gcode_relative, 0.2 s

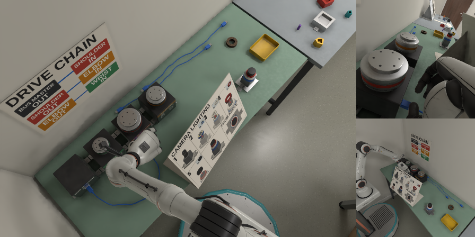R 645 -113 69, 29 -10 -95, -21 -98 4, 12, tips 24 43 155, 25 91 157, 9 61 105, -14 57 94, -30 55 84. Base. Camera 325 50 1245, 20 -27 -94, -82 -57 -1

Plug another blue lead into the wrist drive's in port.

G91 G1 X-5.3 Y-3.9 Z29.2 A0.0 B0.0 C0.0 S11.4
